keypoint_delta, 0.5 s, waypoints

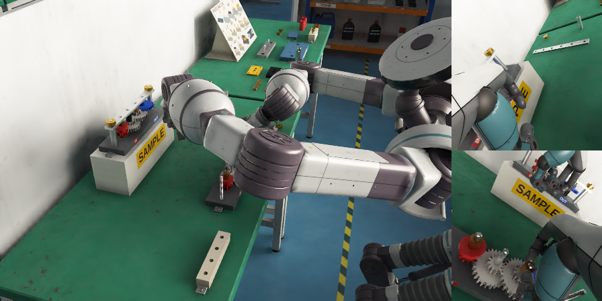R 31 801 1192, -10 99 4, -95 -11 30, 6, tips 25 37 133, 27 72 135, 9 56 79. L -160 723 1213, -3 100 6, 40 7 -91, 16, tips 24 -33 133, 26 -84 135, 9 -54 93. Base. Camera 877, 0 55 84, 100 0 0

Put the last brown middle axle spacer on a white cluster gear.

R500509500494500502506501498t501505498i501495498m500500500 L500500500t500500500i500500500m500501499 B500500500
